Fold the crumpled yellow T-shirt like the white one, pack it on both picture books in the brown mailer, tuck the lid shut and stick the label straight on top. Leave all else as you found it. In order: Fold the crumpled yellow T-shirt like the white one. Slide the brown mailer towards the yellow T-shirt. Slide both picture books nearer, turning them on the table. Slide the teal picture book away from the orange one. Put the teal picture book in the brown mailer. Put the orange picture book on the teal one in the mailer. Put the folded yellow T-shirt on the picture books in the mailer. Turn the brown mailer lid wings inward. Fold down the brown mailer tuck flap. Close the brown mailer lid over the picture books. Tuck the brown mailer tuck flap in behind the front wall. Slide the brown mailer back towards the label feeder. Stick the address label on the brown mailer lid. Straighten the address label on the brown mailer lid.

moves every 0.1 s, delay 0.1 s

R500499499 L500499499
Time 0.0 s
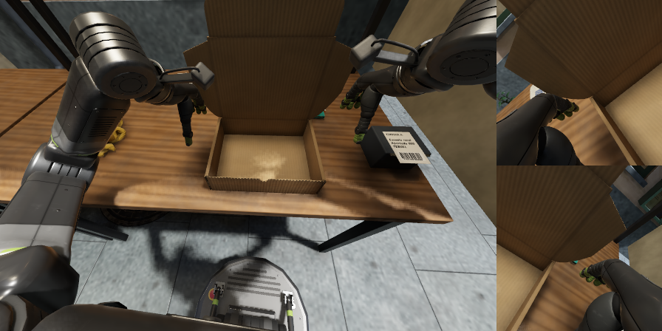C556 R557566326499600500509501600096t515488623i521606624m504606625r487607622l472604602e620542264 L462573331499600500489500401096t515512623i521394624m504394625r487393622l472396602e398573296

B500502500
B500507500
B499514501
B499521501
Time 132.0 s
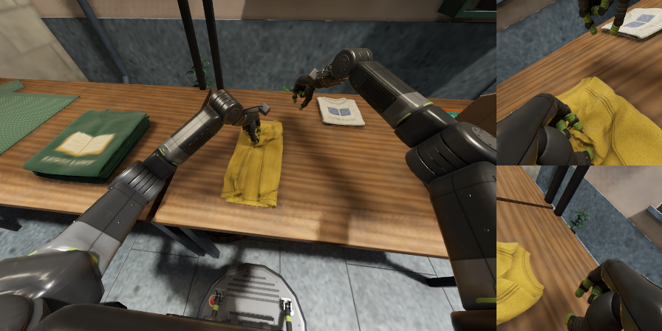C553 R545592394488599508457487589016t515525624i515568625m506543574r490540566l479539559e587557295 L504612369524597493472500404017t515476625i515431625m507457574r490459566l478461560e426591303

R494506500493510505500 L491471504i500496500
R491508500493510505500 L486472514500501500500
R488509500494508504500 L483475525500502500500
R486509501495506504500 L483482533500503500500
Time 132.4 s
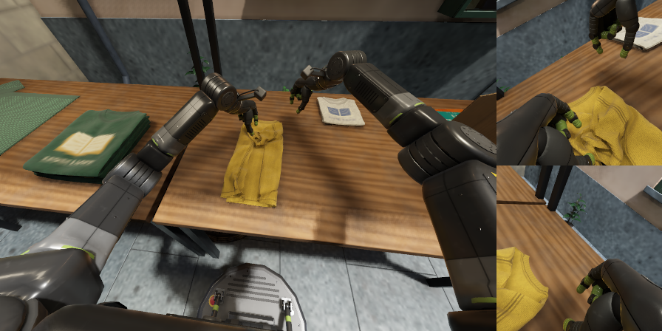C553 R542595394482598502469493595025t515519624i515575625m506543574r490540566l479539559e584558296 L500602373524597493471500404025t515481625i515425625m507457574r490459566l478461560e425587305

R484508501495506504500 L486488537500503500500
R483506500496506503500 L490494538500503500500
R483506498497506503500 L493498537501503500500
R485505497497505503500 L496501534501503500500
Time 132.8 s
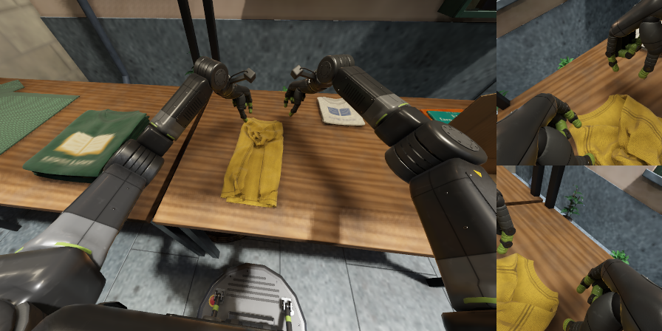C553 R536599394478597497476498597026t515518624i515575625m506543574r490540566l479539559e579559298 L495598387524597491467499405025t515481625i515425625m507457574r490459566l478461560e429579309

R487504497498505503500 L498503530501502500500
R489502497498504502500 L500504524501502500500
R492501497499503501500 L501504517
R495499497 L501503509
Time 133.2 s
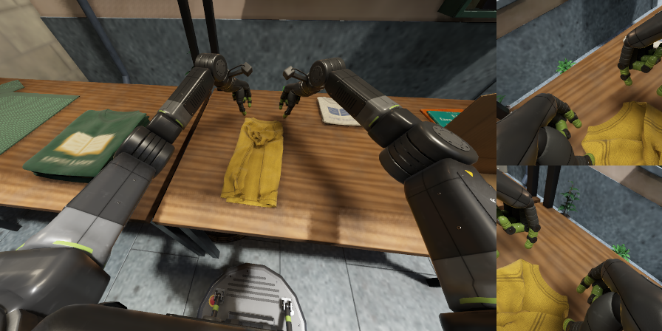C553 R531600394474596496482500598026t515518624i515575625m506543574r490540566l479539559e577560298 L495600398524597490464500407025t515481625i515425625m507457574r490459566l478461560e438572312

R498499498
hold
hold
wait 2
R500503499499502500500t500498500i500502500 L500503501499499501500t500496500i500501500
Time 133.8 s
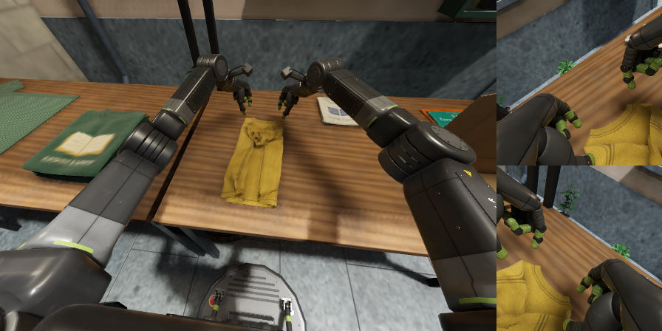C553 R530601393474596496483500599026t515518624i515575625m506543574r490540566l479539559e577560298 L495601400524597491464500407025t515481625i515425625m507457574r490459566l478461560e440570312

R499507500499505500500 L499507503498498501500t501492499i501505500m500500499r500500499l501500499
R499514501498508500500 L500514505498496501500t500497500i500501500m500500501r500501500l501500500
R498518501497510500500 L500518506498495501500t500501500i500501500
R498522500497510500500e490504502 L499521505497495501500
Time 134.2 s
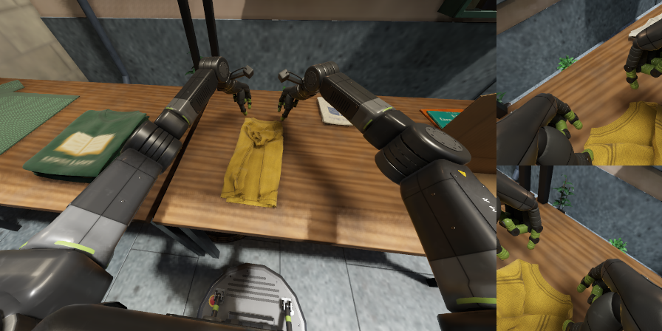C553 R530604394474596496490502599028t515517624i515577625m506543574r490540566l479539559e576561299 L495604401523597490467498406019t515476624i515428625m507457574r490460565l479461559e443569313

R498522499497509500500e491505502 L499521503498496501500
R500520499 L499519500499497500500
R500516499499503500500 L500518498
R500512499 L500513498500499500500
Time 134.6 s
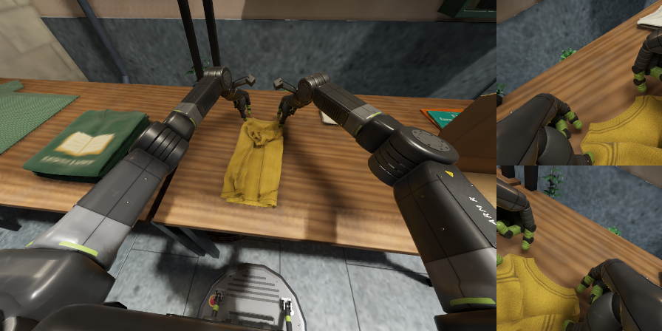C553 R529613394473596495500506600028t515517624i515577625m506543574r490540566l479539559e573563299 L494613403523597488472495404022t515479624i515427625m507457575r490460566l479461559e447569312

R500508498 L500509498
R500504498 L500505498
hold
Lt500501500
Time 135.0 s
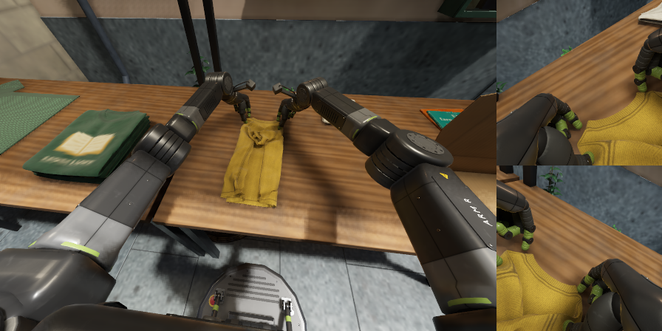C553 R529615394473596495501505600028t515517624i515577625m506543574r490540566l479539559e572565299 L495616403523597488472495404021t515479624i515427625m507457575r490460566l479461559e448570312

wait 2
Rt500505500i500495500 L500500498t500495500i500504500
hold
Rt500505500 Li500504500
Rt500505500i500495500 Lt500495500i500504500
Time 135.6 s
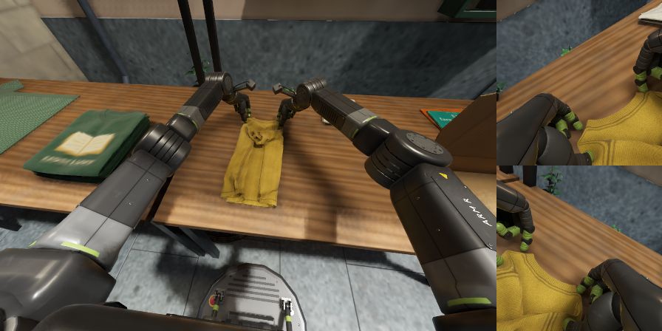C553 R529615395473596495501505600024t515520625i515574625m506543574r490540566l479539559e572565299 L495616403523597488472495404018t515477624i515430625m507457575r490460566l479461559e449570312

Ri500495500 Lt500495500i500504500
Rt500505500i500495500 Lt500495500i500504500
Rt499505500i500495500 Lt500494500i500504500
Rt499506500i500494500 Lt500494499i500504500
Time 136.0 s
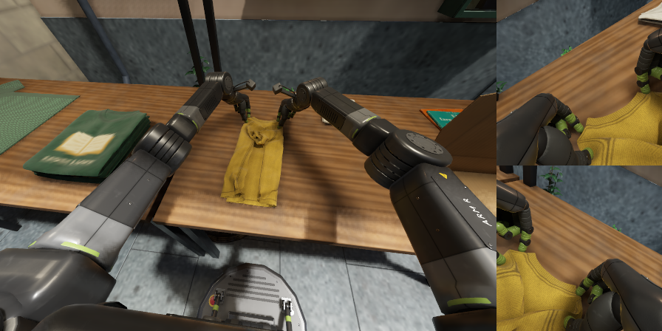C553 R529615395473596495501505600019t516522625i515570626m506543574r490540566l479539559e572565299 L495616403523597488472495404013t516474625i515434625m507457575r490460566l479461559e449570312

Rt499506500i500494500 Lt499494499i500504500
Rt499507500i500494500 Lt499494499i500505500
Rt499508499i500494500 Li500505500
Rt499508499i500494500 Li500505500
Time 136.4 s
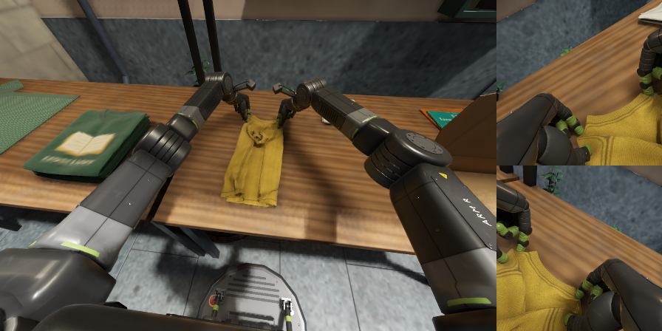C553 R529615395473596495501506600013t516526625i515564626m506543574r490540566l479539559e572565299 L495616403523597488472495404005t516469624i515439625m507457575r490460566l479461559e449570312

Rt499509499i501493500 Lt500496500i501505500
Ri501493499 Li501505500
Rt499502499i501493499 Lt500495500i501505500
Ri501493499 Lt499494500i500505500
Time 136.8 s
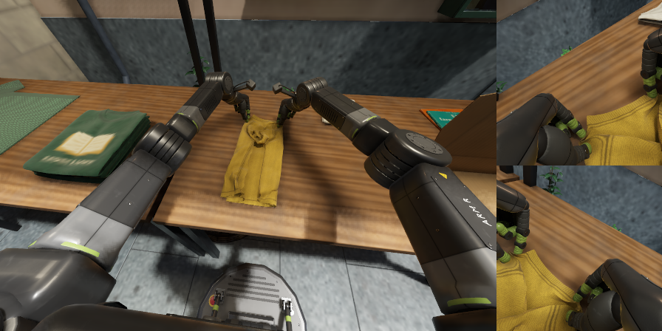C553 R529615395473596495501506600005t516530625i516557626m506543574r490540566l479539559e572565299 L495616403523597488472495404001t516467625i516445626m507457575r490460566l479461559e449570313

Lt499494500i500506499
Ri501494499 Lt499496499i501506498
Ri501495499 Lt499495498i500503499
Ri501495499 Lt500489497i501507498m500500499r500500499l500500499
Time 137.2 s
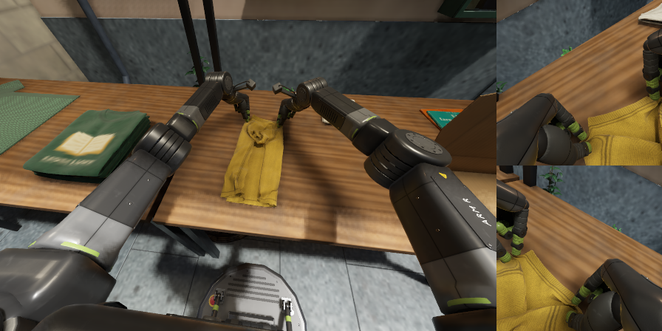C553 R529615395473596495501506600004t516529625i517552626m506543574r490540566l479539559e572565299 L495615403523597488472495404000t516466626i517448626m507457575r490460566l479461559e449570312

Ri500497499 Lt500485496i502511496m500500497r500500497l500500497
Rt500507498i501495498m500500499 Lt501485495i503513495
Rt500512498i501491497m500500497r500500497l500500498 Li502513495m500500497r500500497
Rt501515497i502489496 Lm500500497r500500497l501500498
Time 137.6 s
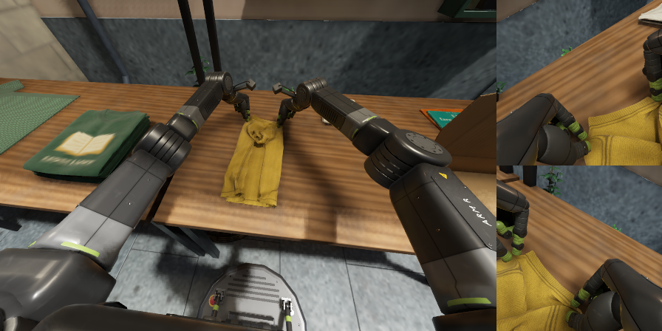C553 R529615395473596495501506600001t516530624i517548625m506543574r490540566l479539559e572565299 L495615403523597488472495404000t516464625i518448626m507457572r491460563l479460557e449570312

Rm500500497r500500497l501500497 Lm500500497l501499498
Rt500515496i502489495m500500497r500500497l501500497 Lm500500497r500500497l501499498
Rm500500497r500500497 Lm500500497r500500497l500500498
Rt500515496m500500497r500500497l500500498 Lm500500497l500500498
